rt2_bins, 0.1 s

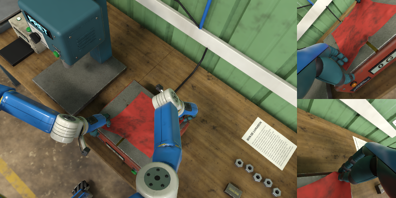R 742 -108 16, 0 0 -100, 77 -64 0, 0, tips 15 38 125, 22 50 125, 4 48 125. L 463 102 18, -5 0 -100, -100 0 5, 41, tips 16 -39 124, 21 -95 125, 4 -96 125. Base. Camera 305 -215 937, 39 26 -89, 65 -76 6

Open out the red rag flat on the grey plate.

0 126 130 128 128 128 128 255 128 128 128 128 128 128 128 128 128 128 128 128 128 128 128 147 128 128 128 128 128 128 128 128 128 128 128 128
